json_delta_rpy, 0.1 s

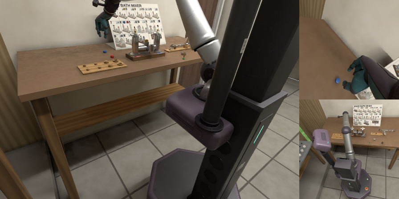R 715 199 944, 0 0 -100, 96 29 0, 19, tips 15 23 124, 16 71 125, 6 44 74, -10 40 66, -22 39 59. Base. Camera -276 549 1151, 69 -50 -53, -56 -83 5

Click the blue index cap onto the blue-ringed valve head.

{"arm": {"position": {"x": 0.6, "y": -1.6, "z": -9.0}}}
